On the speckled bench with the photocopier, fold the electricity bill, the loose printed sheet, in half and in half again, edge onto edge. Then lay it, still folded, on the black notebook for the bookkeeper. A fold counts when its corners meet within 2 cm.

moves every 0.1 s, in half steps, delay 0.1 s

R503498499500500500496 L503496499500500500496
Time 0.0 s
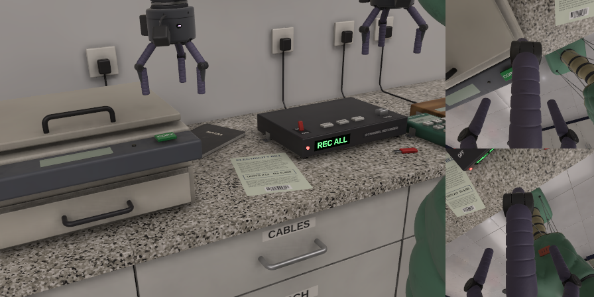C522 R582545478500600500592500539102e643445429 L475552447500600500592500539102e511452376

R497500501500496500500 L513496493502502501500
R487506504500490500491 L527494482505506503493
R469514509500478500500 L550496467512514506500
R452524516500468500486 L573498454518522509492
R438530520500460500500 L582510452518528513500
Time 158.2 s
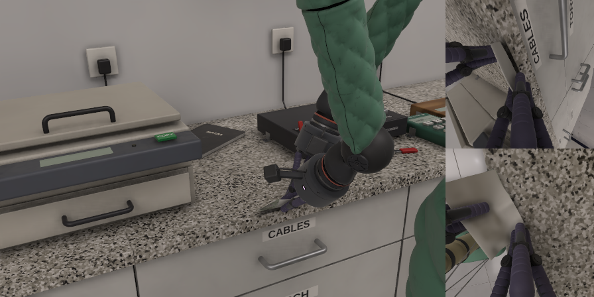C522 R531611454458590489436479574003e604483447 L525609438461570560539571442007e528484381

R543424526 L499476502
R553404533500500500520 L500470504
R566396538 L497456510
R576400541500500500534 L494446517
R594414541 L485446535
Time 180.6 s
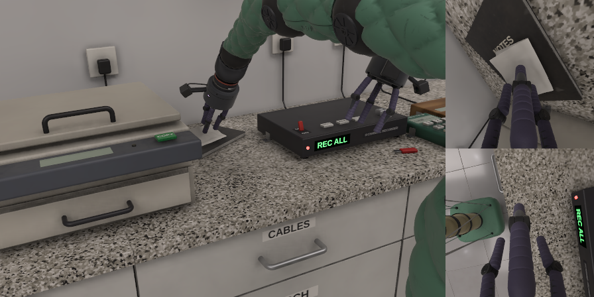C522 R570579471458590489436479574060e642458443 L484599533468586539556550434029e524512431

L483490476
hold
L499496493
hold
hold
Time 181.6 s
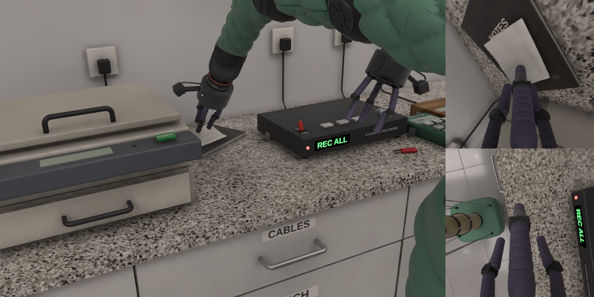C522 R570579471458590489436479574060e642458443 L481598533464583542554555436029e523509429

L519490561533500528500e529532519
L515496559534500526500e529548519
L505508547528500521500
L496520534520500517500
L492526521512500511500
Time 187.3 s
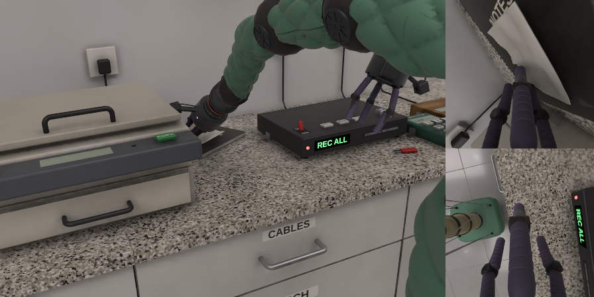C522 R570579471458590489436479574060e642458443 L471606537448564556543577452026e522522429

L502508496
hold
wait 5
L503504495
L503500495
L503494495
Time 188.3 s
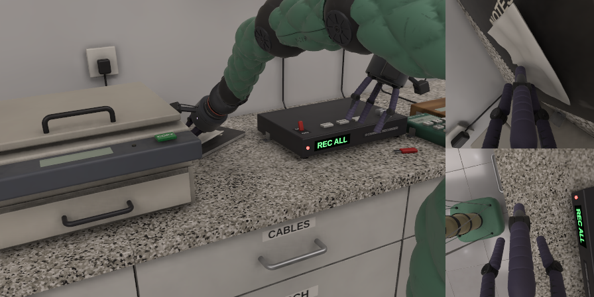C522 R570579471458590489436479574060e642458443 L471606537448564557543577453026e522523429

L503486495
L505476494
L506466492
L510460489499500497500
L513460484496500496500
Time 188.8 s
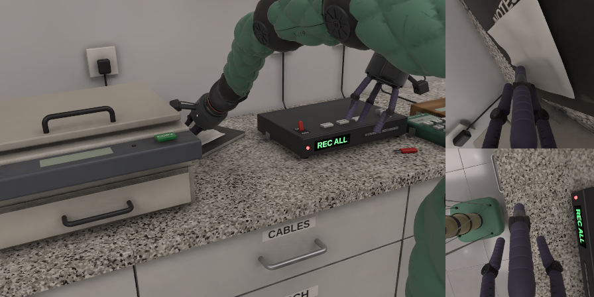C522 R570579471458590489436479574060e642458443 L472603537448564556543576452026e522518428

L517464475489498490500
L522472469483500485500
L525480468482500482500
L522486473484500483500
L518492482488500489500
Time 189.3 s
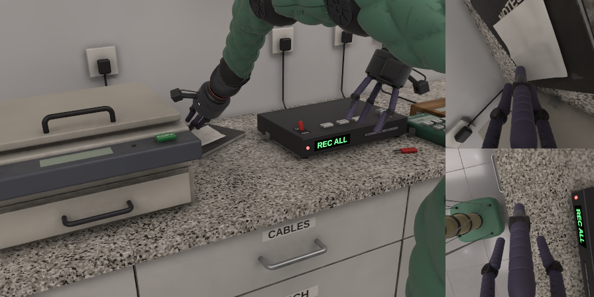C522 R570579471458590489436479574060e642458443 L475598532454573551549568446026e520508427

hold
L505496494
hold
hold
hold
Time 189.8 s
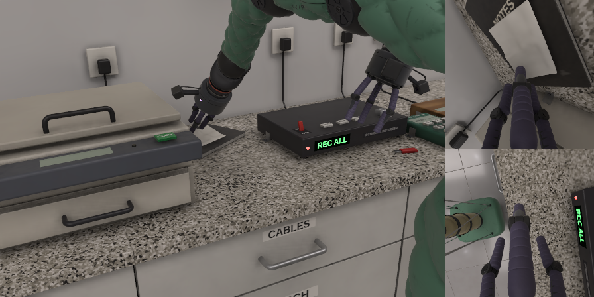C522 R570579471458590489436479574060e642458443 L477598531456577547552564443026e521507427

L499504497496500496500
L499512497489500490500
L498522499483500485500
L502530501480500481500
L504532500484500483500
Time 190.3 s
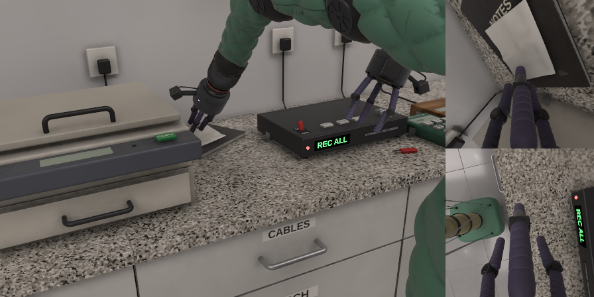C522 R570579471458590489436479574060e642458443 L476600531461582542555558440026e521512429

L507530499490502488500
L505524498
L502518496498500499500
L500514496
L500512496
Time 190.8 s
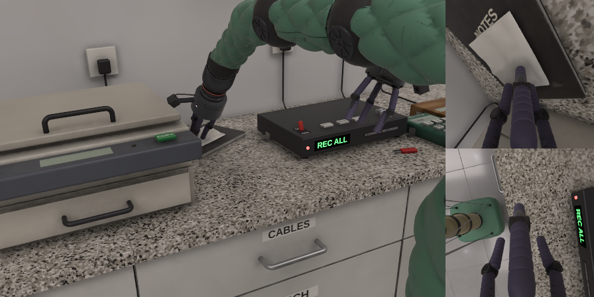C522 R570579471458590489436479574060e642458443 L476606531466586537558550436026e522521431

L502510496500500500500
L502508496
hold
L503508495
hold
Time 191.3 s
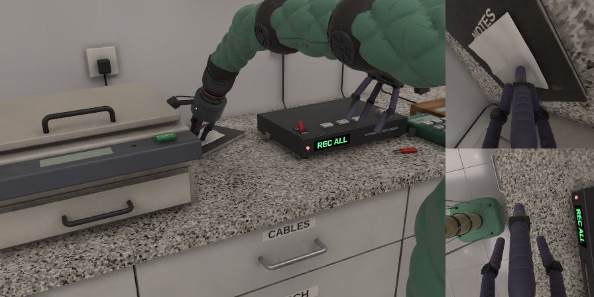C522 R570579471458590489436479574060e642458443 L476607532466586537558550436026e523522431

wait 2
L504506493
L504502493
L504496493
L504488493
L505480491
L507468490
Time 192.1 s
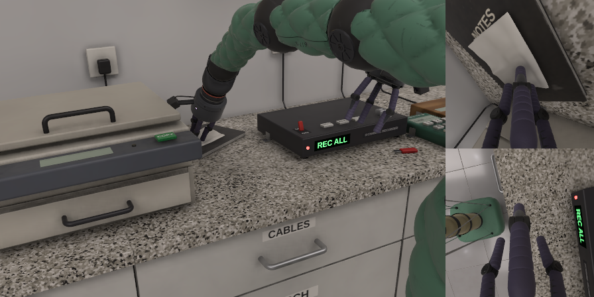C522 R570579471458590489436479574060e642458443 L476607531466587537558550436026e522520431

L510462489
L511460488
L511466488
L508472488
L506480492
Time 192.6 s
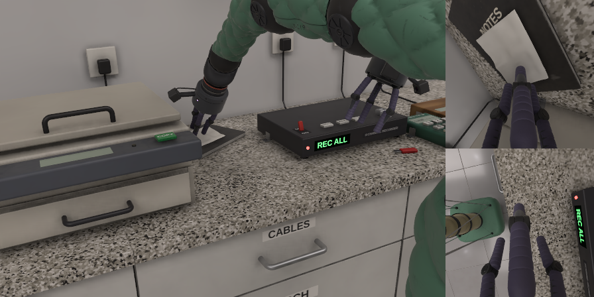C522 R570579471458590489436479574060e642458443 L478600530466586537558550436026e521511429

hold
hold
hold
hold
L498502499
L495506502500498500500
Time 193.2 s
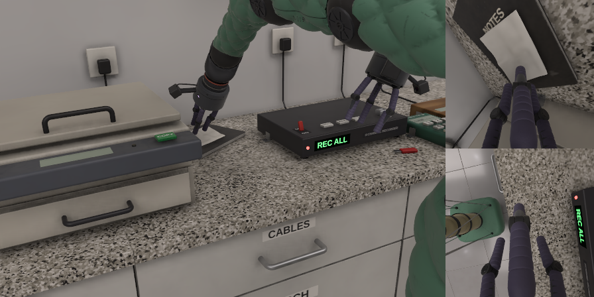C522 R570579471458590489436479574060e642458443 L478599529466587537558550436026e521510429

L488514505500496500500
L485518508
L488520505
L492520503500498500500
L497516501
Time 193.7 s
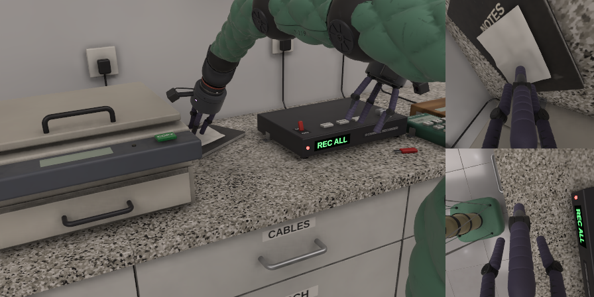C522 R570579471458590489436479574060e642458443 L476603531466587536560550437026e522519431

L498516499
L501512498
L500510496
L506504492502498501500
L511500488500496500500
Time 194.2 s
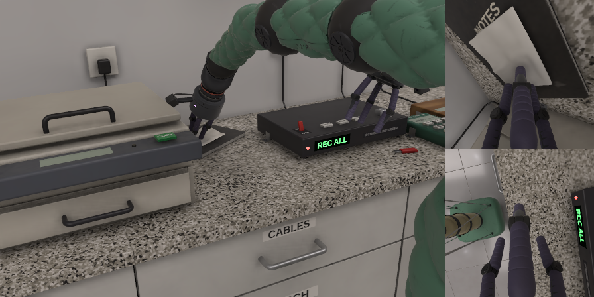C522 R570579471458590489436479574060e642458443 L475606532466587536560550437026e523523431

L516496481500492500500
L522494478500490500500
L525496472500488500500
L528498471500488500500
L528496471500488500500
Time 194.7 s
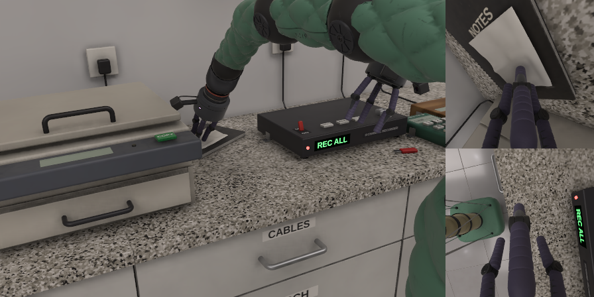C522 R570579471458590489436479574060e642458443 L479606528463587534564550441026e523515430

L527496473500488500500
L523496476500490500500
L518496482500490500500
hold
L506496492
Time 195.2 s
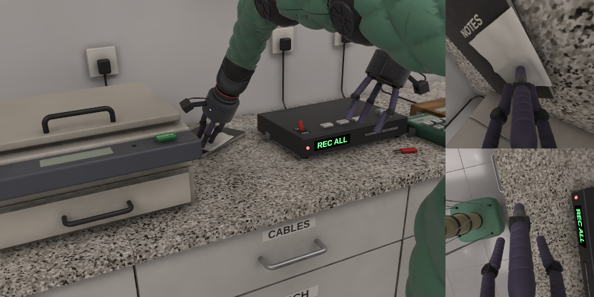C522 R570579471458590489436479574060e642458443 L483606524461586531568550446026e523510430

hold
hold
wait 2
L502494496
L502490496
L505484494499500497500
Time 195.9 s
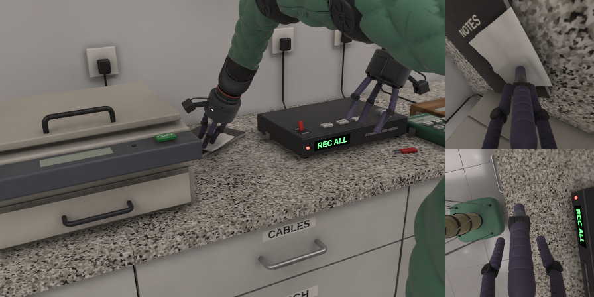C522 R570579471458590489436479574060e642458443 L483606524461587531568550447026e523510430

L510482489496500496500
L517482480492500489500
L523486471489500486500
L524494470488500483500
L521502472489500486500
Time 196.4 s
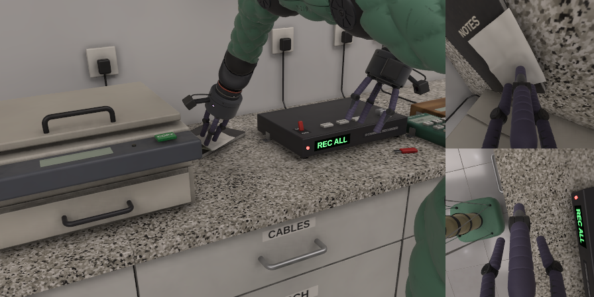C522 R570579471458590489436479574060e642458443 L486604521466590527571544445026e523505429

L514510480490500488500
L508516488
L505518494
L502516496
L502514496
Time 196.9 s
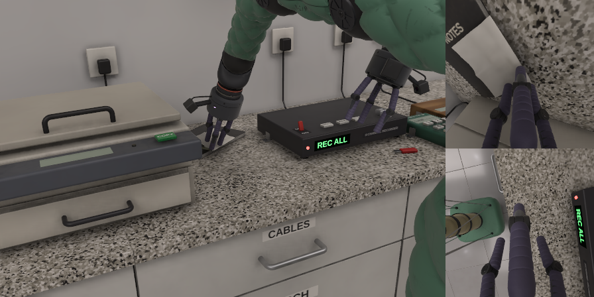C522 R570579471458590489436479574060e642458443 L488607518471593522574536443026e522507429

L502510496
L502508496
L502506496
L502506496
hold
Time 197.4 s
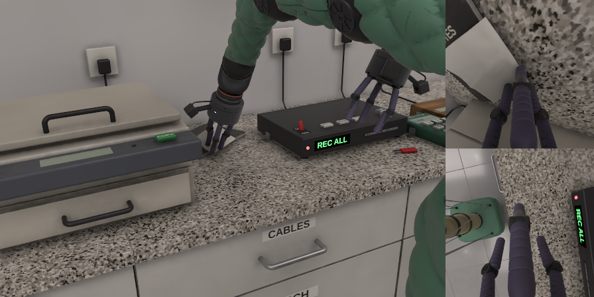C522 R570579471458590489436479574060e642458443 L489609518471593522574536443026e522509429

hold
hold
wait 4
L499494497
L499490497
L501484498
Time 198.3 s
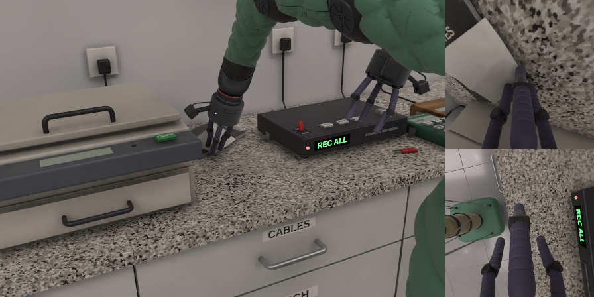C522 R570579471458590489436479574060e642458443 L488609518471593522574536443026e522509429

L501476498502500501500
L500470500503500504500
L500464500504500504500
L498464504505500507500
L492460512507500508500
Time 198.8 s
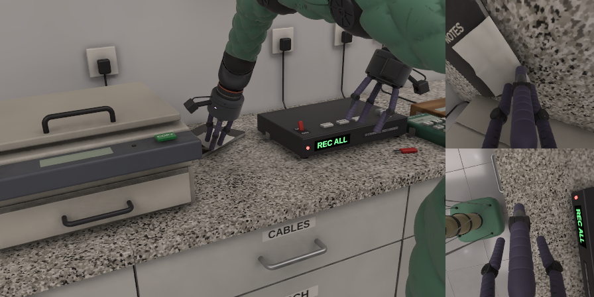C522 R570579471458590489436479574060e642458443 L488604519469592524573539444026e522505428

L487464516508500511500
L484470519508500511500
L485476517506500510500
L490484511
L496490504503500504500
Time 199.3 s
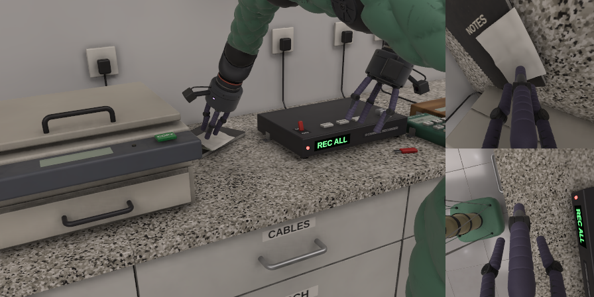C522 R570579471458590489436479574060e642458443 L485599522464589528570546445026e523504429

hold
hold
hold
L501500503502496501503
L502504510502492501509
L502510523503486504500
